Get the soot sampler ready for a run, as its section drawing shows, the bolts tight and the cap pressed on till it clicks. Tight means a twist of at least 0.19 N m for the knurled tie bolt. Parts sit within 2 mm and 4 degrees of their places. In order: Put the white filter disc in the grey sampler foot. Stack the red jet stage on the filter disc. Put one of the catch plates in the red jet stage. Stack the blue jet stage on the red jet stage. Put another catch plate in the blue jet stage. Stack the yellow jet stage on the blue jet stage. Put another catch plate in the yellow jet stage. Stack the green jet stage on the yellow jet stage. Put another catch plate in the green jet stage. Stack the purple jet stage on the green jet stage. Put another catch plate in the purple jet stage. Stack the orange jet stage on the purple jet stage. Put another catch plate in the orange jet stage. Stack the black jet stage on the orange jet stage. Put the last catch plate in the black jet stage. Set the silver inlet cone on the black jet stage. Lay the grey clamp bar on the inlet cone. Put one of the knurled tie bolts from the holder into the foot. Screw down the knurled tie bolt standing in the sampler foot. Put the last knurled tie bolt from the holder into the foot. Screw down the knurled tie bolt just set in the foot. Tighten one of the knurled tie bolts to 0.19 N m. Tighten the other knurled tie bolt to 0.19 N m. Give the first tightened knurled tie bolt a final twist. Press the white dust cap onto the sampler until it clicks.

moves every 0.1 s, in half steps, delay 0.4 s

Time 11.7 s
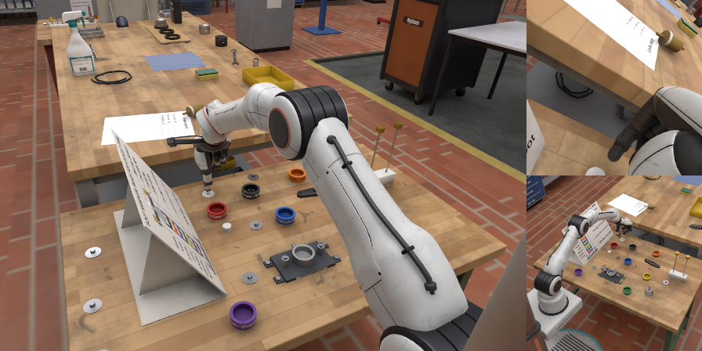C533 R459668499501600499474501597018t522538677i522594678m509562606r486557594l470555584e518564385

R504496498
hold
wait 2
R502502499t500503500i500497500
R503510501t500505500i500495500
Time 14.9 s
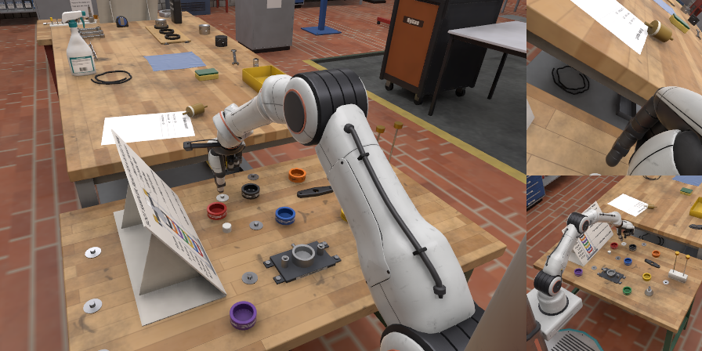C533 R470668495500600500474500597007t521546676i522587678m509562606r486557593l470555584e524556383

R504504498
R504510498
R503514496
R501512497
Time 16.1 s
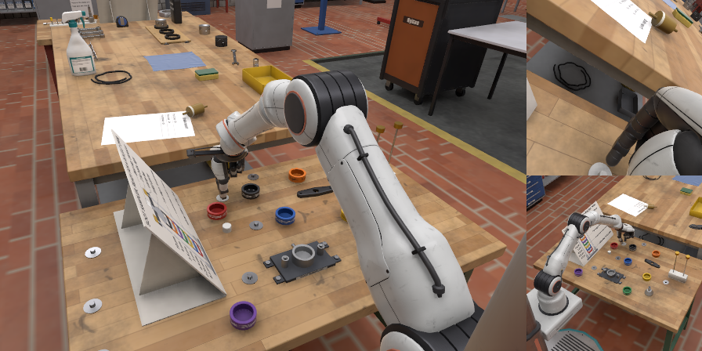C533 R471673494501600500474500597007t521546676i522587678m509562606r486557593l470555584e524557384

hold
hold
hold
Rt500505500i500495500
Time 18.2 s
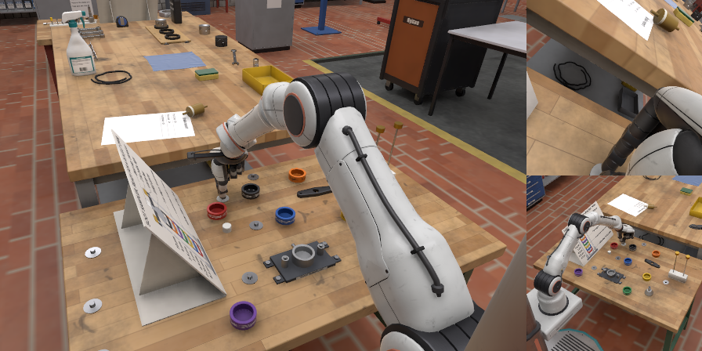C533 R471675494501600500474500597000t522556676i524573678m509562598r486557587l470556579e523558384

R502488499i500497499
R502488499
R502488499i500496499
R502490499
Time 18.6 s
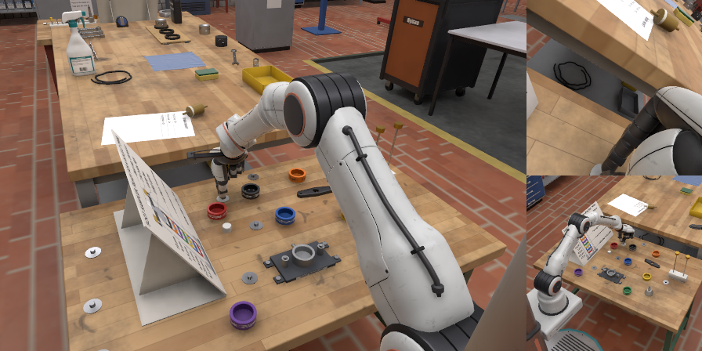C533 R471674494501600500474500597000t522556676i524573678m509563595r486559584l469558576e523558384

hold
Rt500505499
Ri501496498
hold
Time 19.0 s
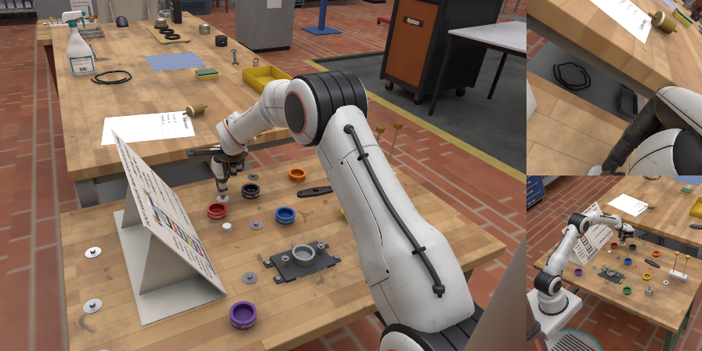C533 R471672494500600500474500597000t521556676i524573678m509563594r486559584l469558576e524557384

R502494499t501506499
R504488498i501495499
R505478497t500505499
R504470495
R504468495t500506498
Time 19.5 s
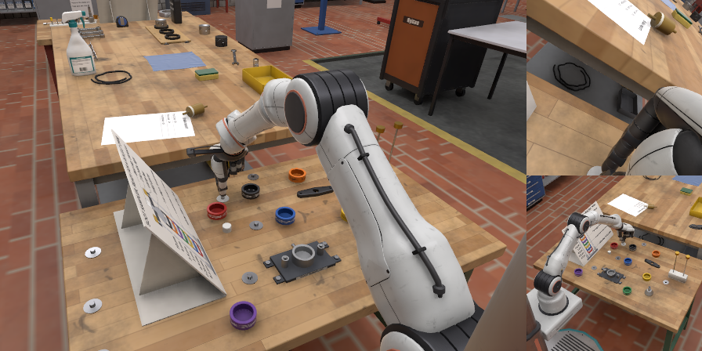C533 R471672494501600500474500597000t521556676i524573678m509563594r486559584l469558576e524556384

R504476495t500505498i500495498m500500501l501500501
R504486498t500505499m500500502r500500501
R502494499t501506498
Rm500500501
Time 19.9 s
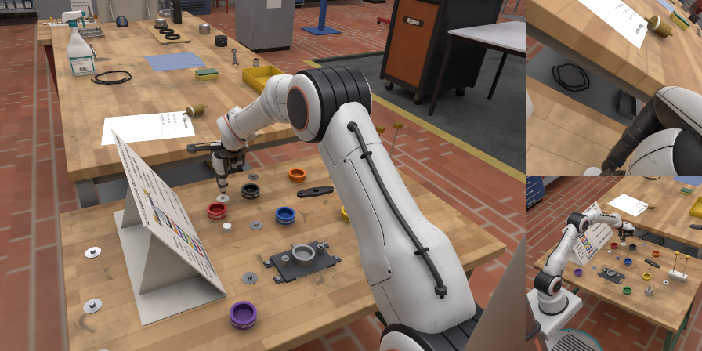C533 R472668494500600500474500597000t521556677i524573679m509563594r486559584l469558576e525554382

Rm500500499r500500499
Rl500500499
Rt500503500i500498500
Rt499488503i498517503m500500501
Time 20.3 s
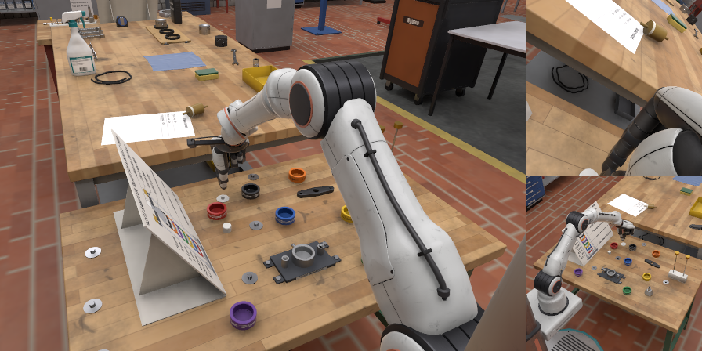C533 R472665494501600500474500597000t521557677i523574678m509563596r486559585l470558577e525553381

Rt500470505i496543504m500499505r500499503l501499501
Rt500437501i496562500m500499508r500499506l501498503
Rt502448498i498556494m500500507l501499506
Rt501460494i501533493m500499505r500501505l500500505
Rt500481495i502515496m500500503r500500503l500500504
Ri502505499r500500503
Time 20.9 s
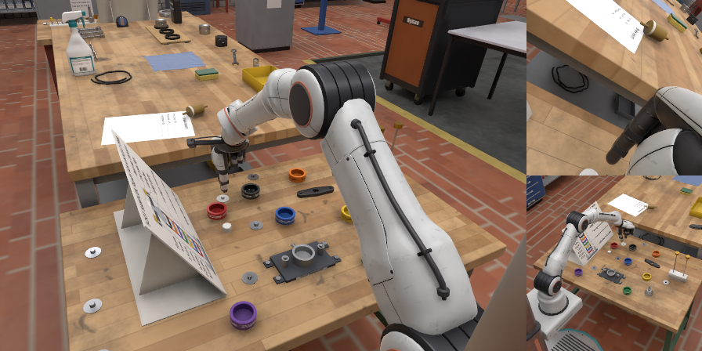C533 R472665494501600500474500597023t521537681i520603683m509562598r486558586l470557577e525553381

Rr500499502l500500502
Rt500499500l501500502
hold
hold
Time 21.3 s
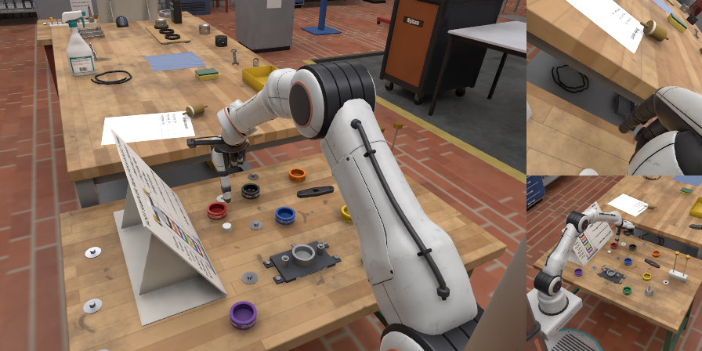C533 R472665494501600500474500597097t522487676i521648676m509561605r486558592l470556583e525553381

hold
hold
hold
hold
hold
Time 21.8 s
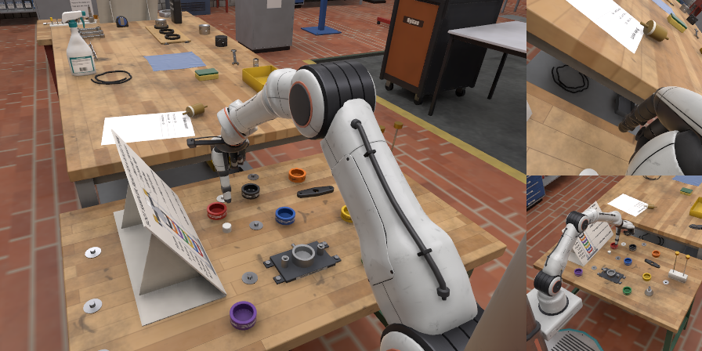C533 R472665494501600500474500597099t521484675i521649676m509561605r486557594l470556585e525553381

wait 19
Rt500502501i500491502
R502500499t500507501i500485502
R502502499t500511501i500483501
R502504499t500513501i500487500
R501502497t500513500i500488500
R501502497t500512500i500487500
R502502499t500511500i500487500
R502504499t500512500i500488494
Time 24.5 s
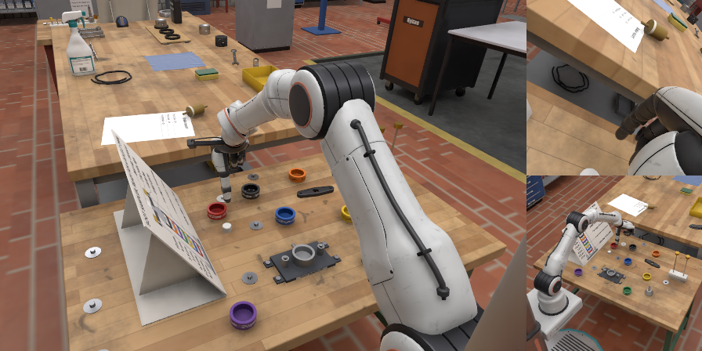C533 R472666494501600500474500597081t522494677i522631678m509561605r486557594l470556585e525553381

R502502499t500511500i500488486
R502500499t500510499i502488479
R504502498t500509495i502490485
Rt500510487i502490493
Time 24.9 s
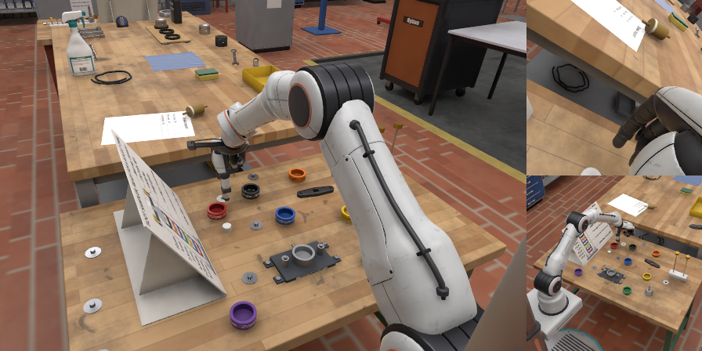C533 R472667494501600500474500597058t522509677i522616678m509561605r486557594l470556585e525553382

R501500497t501510482i501490499
Ri501495500
Rt501508490i500495500
R502498499t501510496i500496500
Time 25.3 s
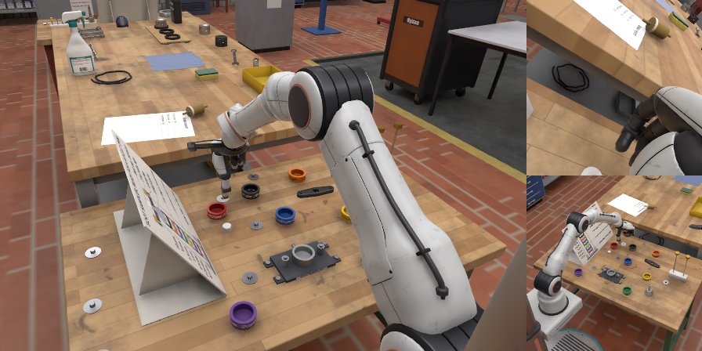C533 R472667494501600500474500597037t522522674i524600657m509561605r486557594l470556585e525554382

Rt501510498
Rt501507499
hold
hold
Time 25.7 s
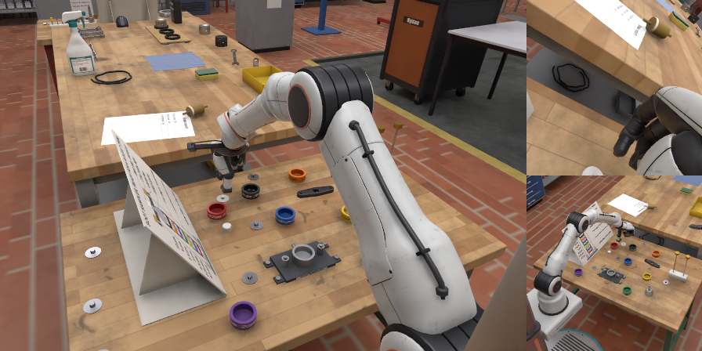C533 R472668493501600500474500597022t523533656i524591657m509561605r486557594l470556585e525554382

Rt500502500
hold
R502500499500494500500t500502500
R502502499500486500500t500500499i500497499m500500499r500500499l500500499
R502506499500478500500t500501500i500499500m499500500r500500501l500499500
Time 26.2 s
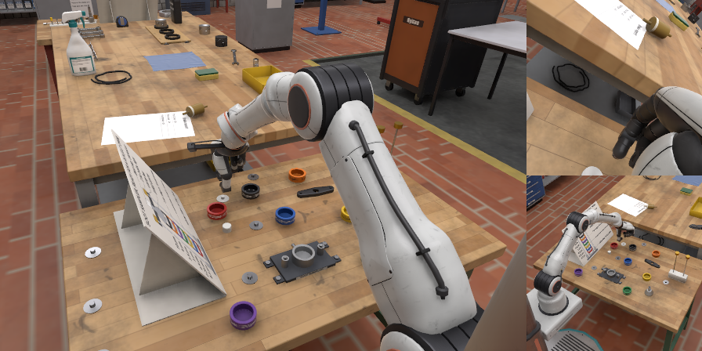C533 R472668494501600500474500597011t524542655i525589657m509561605r486557594l470556585e525554382

R502506499501472502500
R502508499501470502500i500501500r500500501
R502508499498468501500
R502508499498468501500
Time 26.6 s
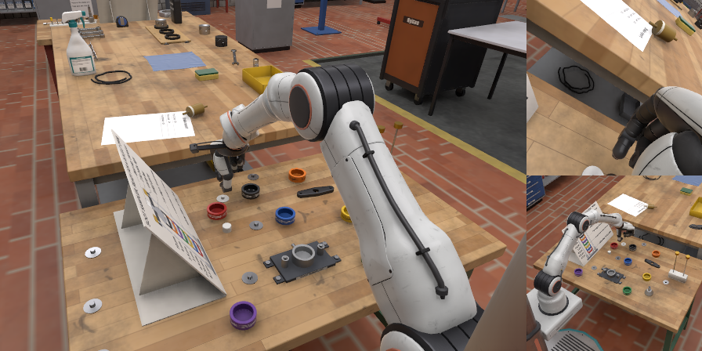C533 R472668493501600500467501594009t524544654i525588657m509561605r486557593l470556584e525554382

R500508500499470503500
R500514500500476504500
R503522501499482503500
R502522499
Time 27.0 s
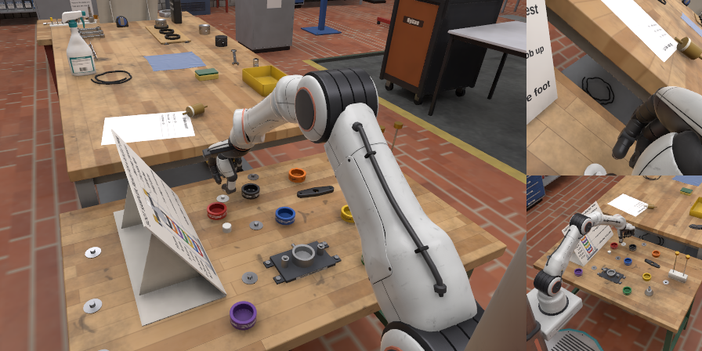C533 R473670493502600500446501584009t524545655i525588657m508561605r486557594l470555585e528556385

R501516497
R501508497501500502500
R502506499
hold
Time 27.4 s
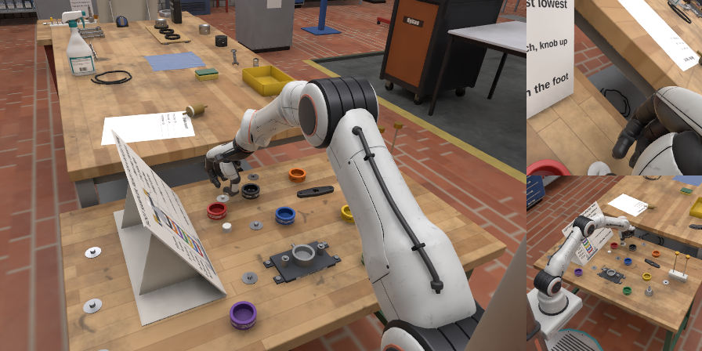C533 R473674494501600500433501574009t524545655i525588657m508561605r486557594l470555585e529560388

hold
hold
R502502499
R502506499t500503499i500497499m500500499r500500498l500501498
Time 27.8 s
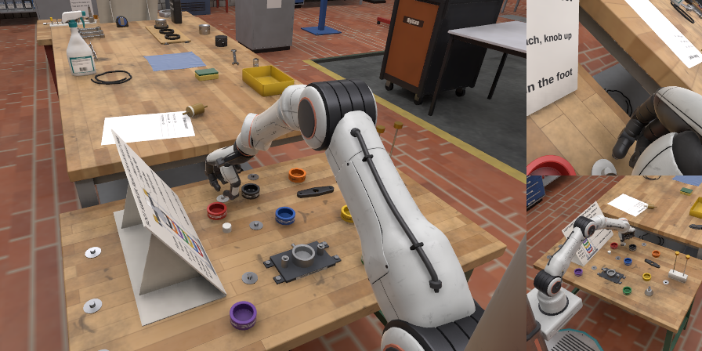C533 R473677494501600500433500574009t524545655i525588657m508561605r486557594l470555585e529562389

R502506499t500502500i500498500m500500501r499500500l500501500
R502504499t500501499i500498499m500501500r500500499
R502504499t500503499i500497499m500501497r500501497l500500497
R502506499t500499500i500499500m500501500r500500501l501500500
R502504499t500501500i500498500m500500499r500500499l501500499
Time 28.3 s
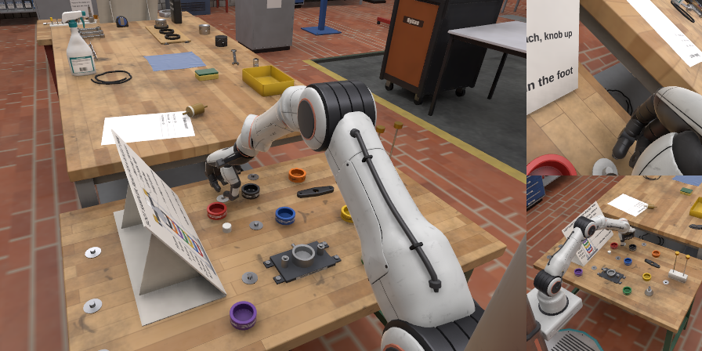C533 R473678494501600500433500574008t524545655i525588656m508561605r486557594l470555585e529562390

R502502499t500498501i500501501m500500503r500499502l500500502
R502500499t500500501r500500501
R501500497
R501502497i500499500
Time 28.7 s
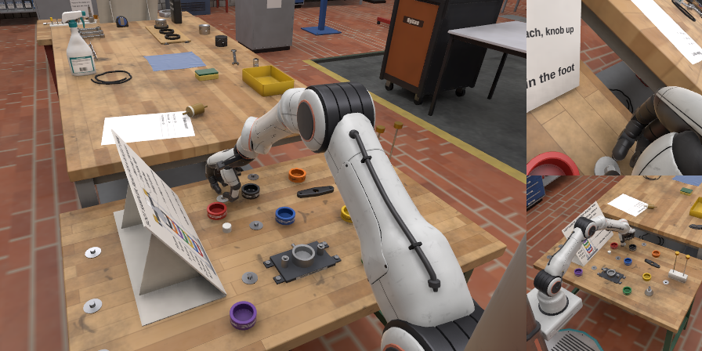C533 R473679494501600500433500574004t524548654i525586656m509562603r486558592l470556583e529563390

hold
R502500499
hold
hold
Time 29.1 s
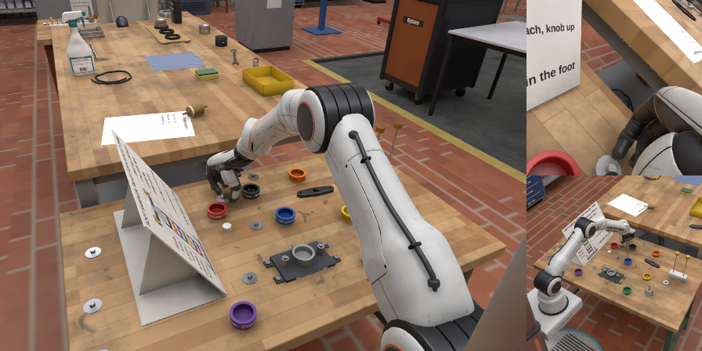C533 R473680494501600500433500574006t524547655i525587657m509562605r486557594l469556584e529564390

hold
R502500499
hold
R502500499
R501500497
hold
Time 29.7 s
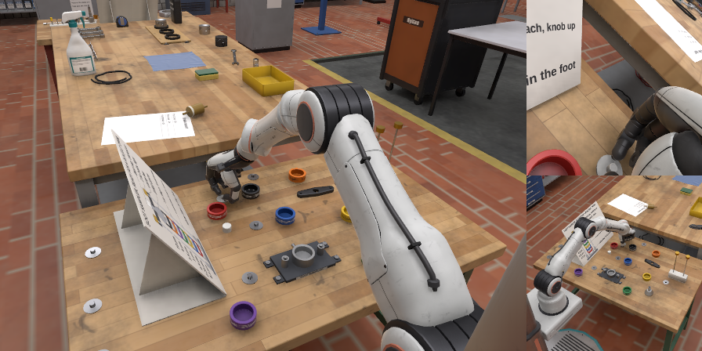C533 R473681494500600500433500574005t524547655i525586657m509562605r486557594l469556584e529564390

hold
hold
R502498499
hold
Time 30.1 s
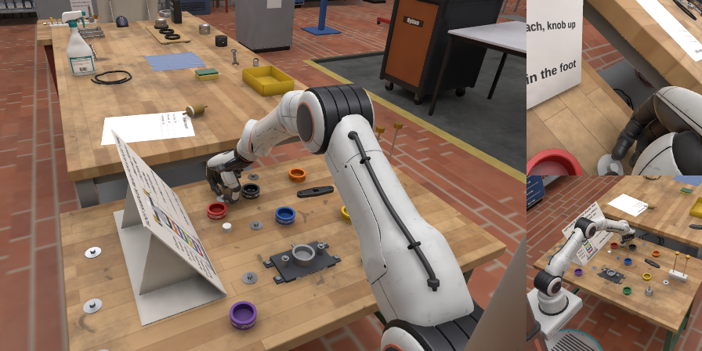C533 R473681494500600500433500574005t524547655i525586657m509562605r486557594l469556584e529564390

R502500499
hold
R502500499
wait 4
R501500497
hold
Ri499500500
hold
hold
Rt500505499i500495500
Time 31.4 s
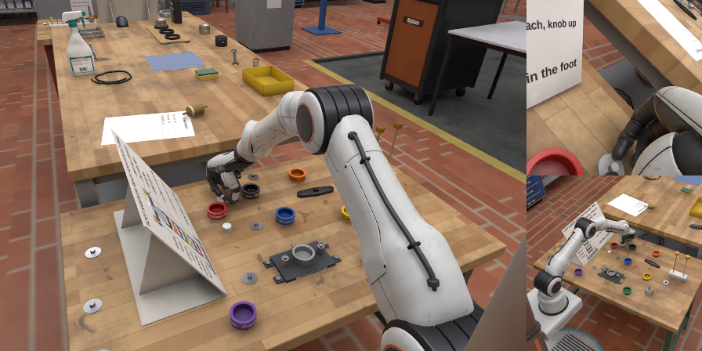C533 R473682494500600500433500574005t524547655i525586657m509562605r486557594l469556584e529564391

hold
Rt500505500
Rt500498500i500495500
hold
Rt500499500i500500501
Rt500503499i500499499m500500499r500500499l501500499
Rt501505498i501498498m500499495r500500496l501501496
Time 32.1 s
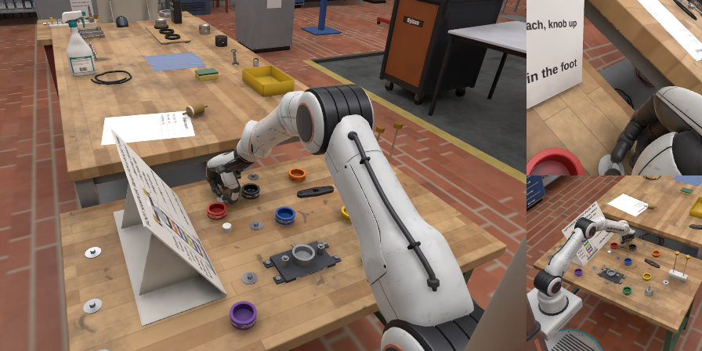C533 R473682494500600500433500574000t524551655i526582656m509562605r486557594l469556584e529564391

hold
R502496499m500500495r500500496l501501496
R502492499m500500495r500500496l500501497
R502488499t500502500i500499500r500500496l500501497
